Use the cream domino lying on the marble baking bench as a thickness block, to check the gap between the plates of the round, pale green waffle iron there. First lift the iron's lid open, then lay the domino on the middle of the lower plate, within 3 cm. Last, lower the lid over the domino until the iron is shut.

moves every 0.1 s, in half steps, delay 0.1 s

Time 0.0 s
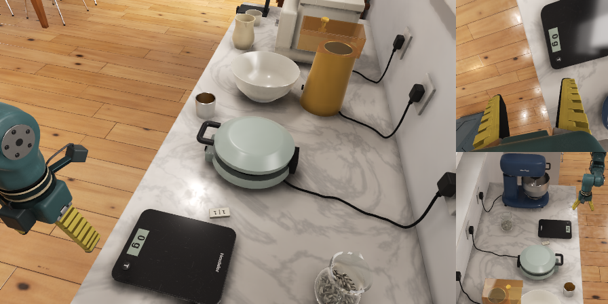C545 R436624321500600500597500475092e397589261

hold
B503500500
B510500500
B520500500
B530501500
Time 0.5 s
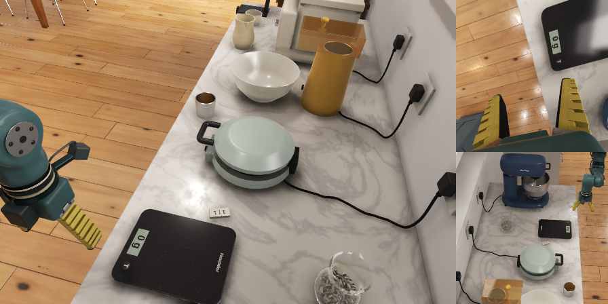C545 R437624323500600500597500475092e397589263

B539501500
B547500500
B554500499
B560501499
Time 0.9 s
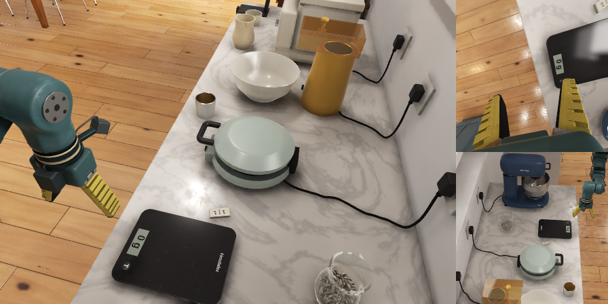C545 R441624341500600500597500475092e401589278

B564501500
B567501500
B568501500
B568501500
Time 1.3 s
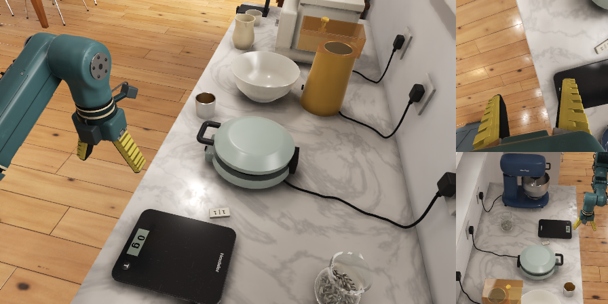C545 R448624368500600500597500475092e408589305

B566501500
B563501499
B559501499
B553501500
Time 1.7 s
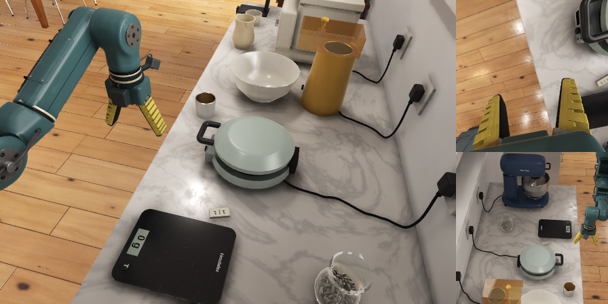C545 R454624396500600500597500475092e414589333

B545501500
B536500500
B527500500
B518501500
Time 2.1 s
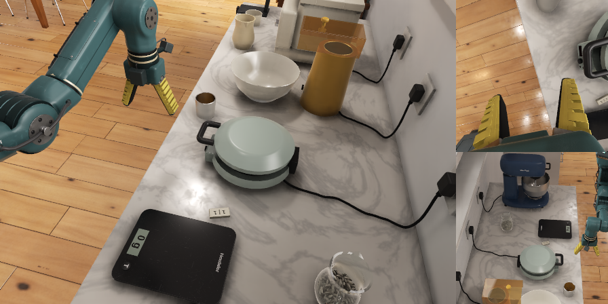C545 R459624414500600500597500475092e419589353

B509500500
hold
hold
hold
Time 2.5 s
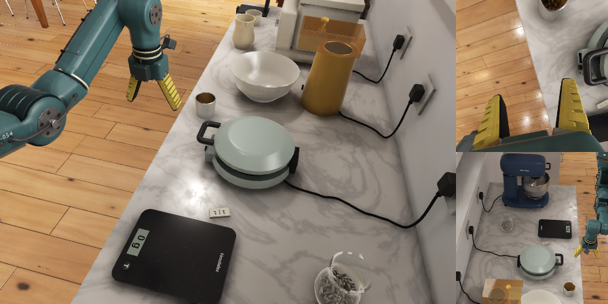C545 R460624417500600500597500475092e421589358

hold
hold
R501500498500500497493
R504502498498500493487
R507504498497500488500e496514502
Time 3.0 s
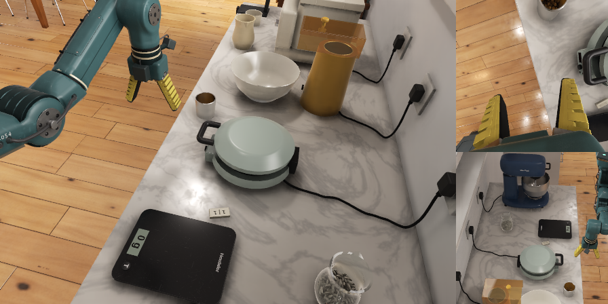C545 R460624417502600500597498475086e420589357

R512506497495500483494e496524502
R518508494493500477500
R522508495492500471493e491526498
R521512493491500467500
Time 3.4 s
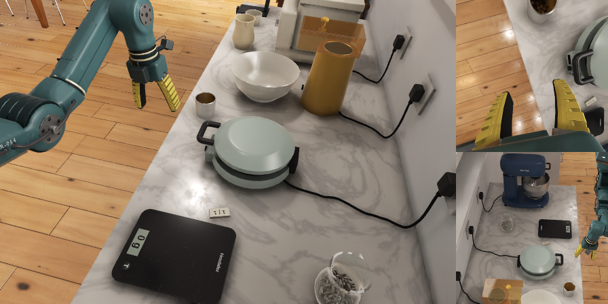C545 R463626416516599496595483475069e419593357

R523512493490500464494
R526508493491500463500
R525512492490500464492
R525512492490500464500
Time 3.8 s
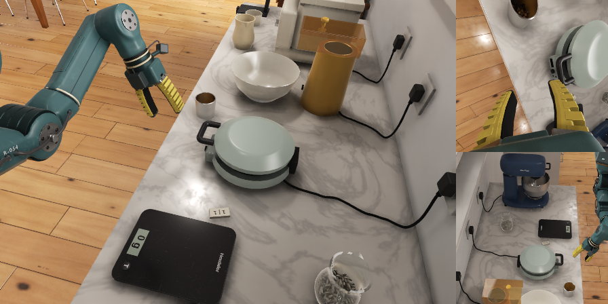C545 R468628414541591489588457477057e417598356

R525512492490500464494
R523512490492498465500
R523510490492498465492
R525510492490500464500
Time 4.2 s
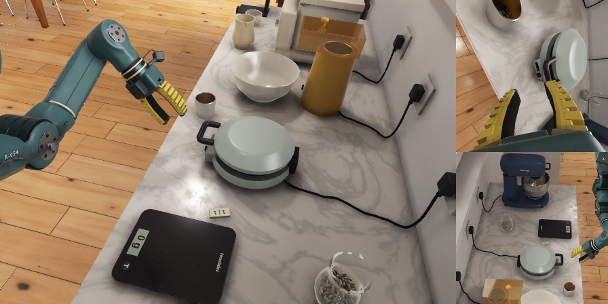C545 R473631412563576484574435481045e416601353

R525510492490500464500
R523510493492500465500
R522508492492500468500
R518506494494500472500e499506494
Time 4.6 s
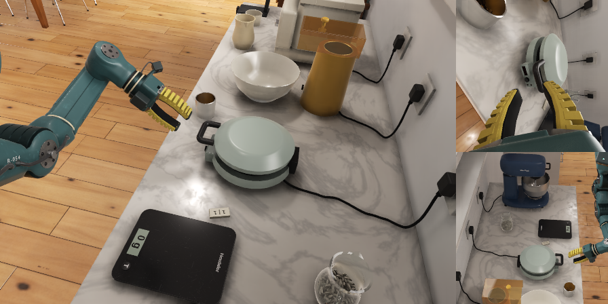C545 R479633411580556479554417486043e415605352

R512506494495498478500
R508504496497498485500
R506502499499500492500
hold
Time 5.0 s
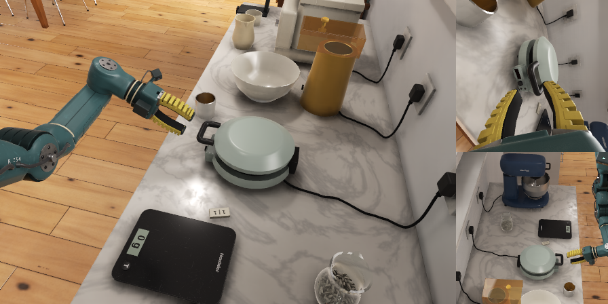C545 R481634410588543478542410489043e415607351

R500500500498500499500
hold
hold
R503502500
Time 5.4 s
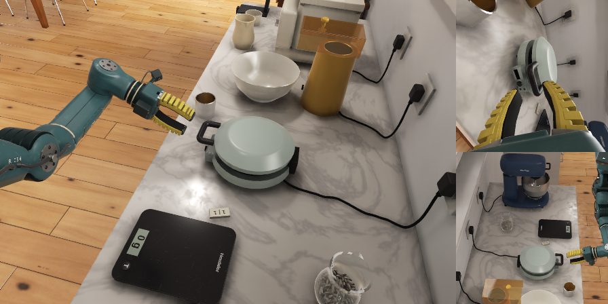C545 R481634410588542478541409490043e415607351

R507504498
R512506497
R518506497
R523508493
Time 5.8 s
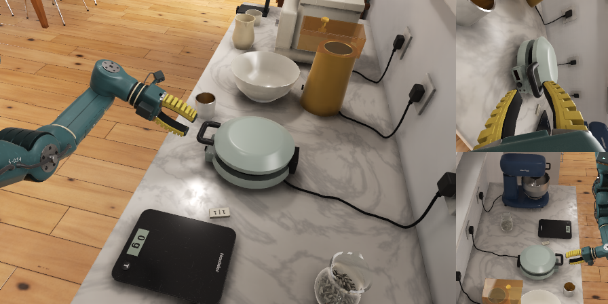C545 R483635409588542478541409490043e415607351

R526510493502500501497
R528512494
R528510494500498500494
R523508493
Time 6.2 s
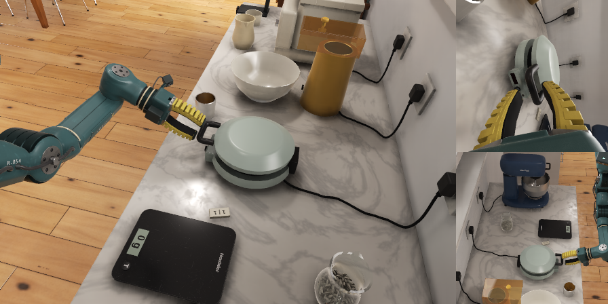C545 R489637408588543478541410489037e416607351

R518508494500500500493
R512506497
R507504498
hold
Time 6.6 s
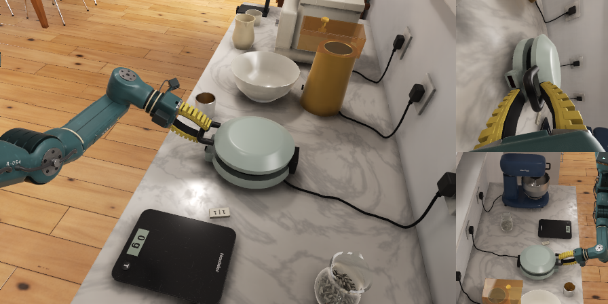C545 R493638407588543478541410490032e417608351

hold
R500500500500498500479
hold
R500500500500500500500
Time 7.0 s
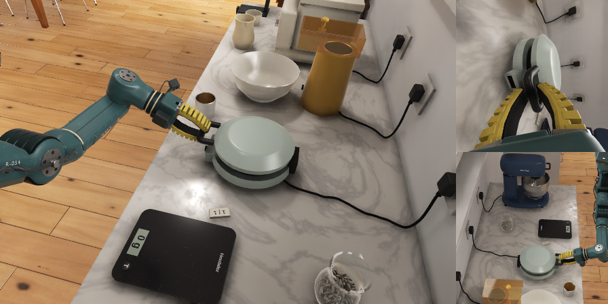C545 R493638407588542479541409490015e417608351

R500500500
hold
R500500500500500500497
R500500500500500500497
R500500500500500500497
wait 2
R500496500
R501492498502500501500
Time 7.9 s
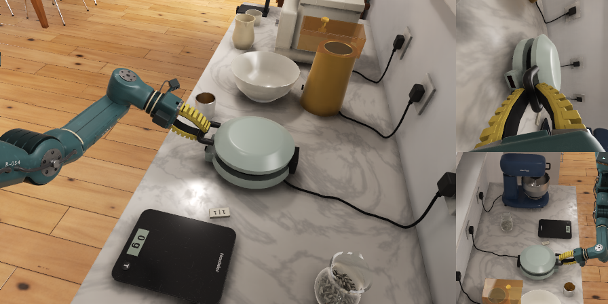C545 R493638407588543478541410490014e417608351

R501484498
R503478500500500503500
R504472498501500506500
R507464498502502507500
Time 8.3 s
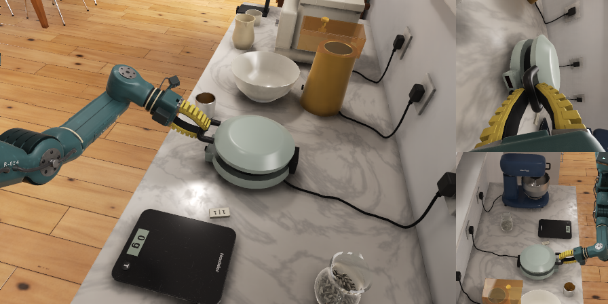C545 R493636407587544479543410490014e417607351

R510456497502502507500
R512450497502500507500
R515448497504500508500
R518448497503500510500
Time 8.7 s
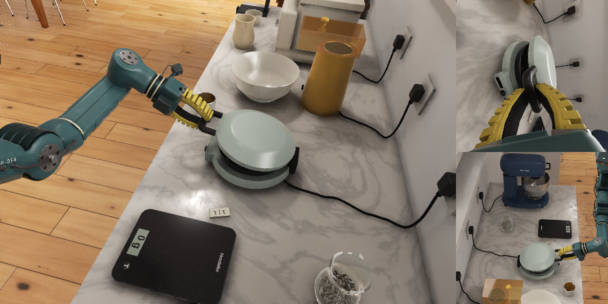C545 R495627406584549479548413488014e417605351

R521448496503500510500
R522450495503500510500e510490516
R524452496501500508500
R524454496501500508500
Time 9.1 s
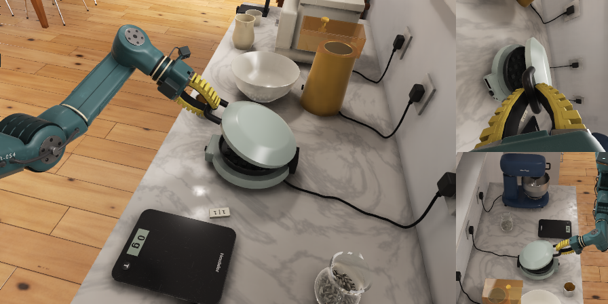C545 R499616405580556480554417487012e419601354

R494512501500500497500
hold
hold
hold
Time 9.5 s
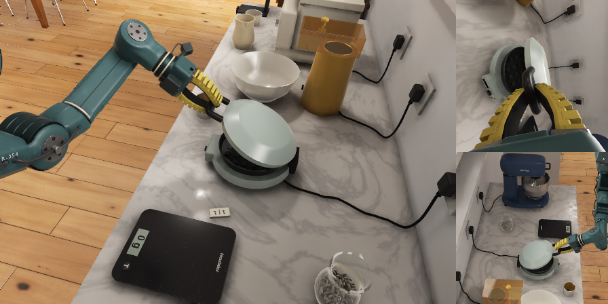C545 R499616405580557480555418487013e419602354

hold
R499496502502500501496
R499490502502500501505
R499484502
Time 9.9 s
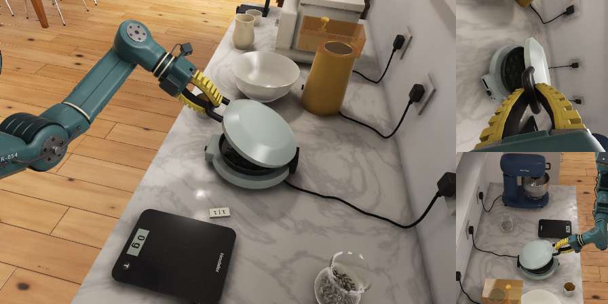C545 R499615405580557480555418486013e419602354

R502478501500500503506
R506472499502500504500
R508468499501500506500
R514462498502500507500
